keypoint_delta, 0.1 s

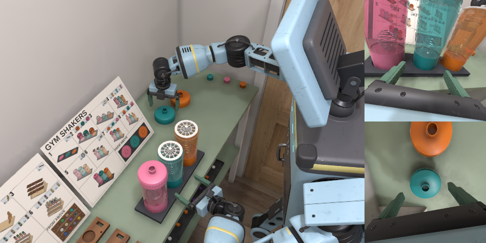R -82 1033 1043, 0 100 0, 97 0 -25, 110. L 20 1056 640, -71 22 67, 69 0 73, 96. Base. Camera 1106, 0 74 68, 100 0 0

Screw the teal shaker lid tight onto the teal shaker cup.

R501507499500500500500500500 L487503510503500501501500503 B500500500
